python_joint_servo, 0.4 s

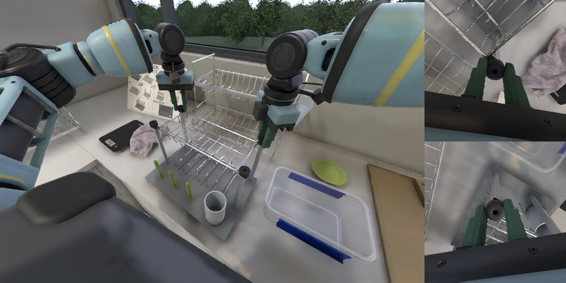R joints 139 2 -106 75 119 -84 123, 499 38 1085, 0 0 -100, -82 -57 0, 24. L joints 133 51 -99 83 102 -98 -122, 546 358 1085, 0 0 -100, -44 90 0, 23. Torso joints 437. Base. Head 26 43. Camera 171 37 1353, 65 33 -68, 45 -90 0
right.servo_j([2.429, 0.039, -1.842, 1.309, 2.071, -1.466, 2.148])
right.gripper.move(0.024)
left.servo_j([2.324, 0.895, -1.736, 1.456, 1.776, -1.705, -2.130])
left.gripper.move(0.023)
torso.move(0.437)
base.move(0.000, 0.000, 0.000)
head.move(0.462, 0.752)

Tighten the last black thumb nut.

right.servo_j([2.435, 0.035, -1.854, 1.307, 2.084, -1.461, 2.291])
right.gripper.move(0.000)
left.servo_j([2.311, 0.901, -1.718, 1.467, 1.760, -1.705, -2.285])
left.gripper.move(0.000)
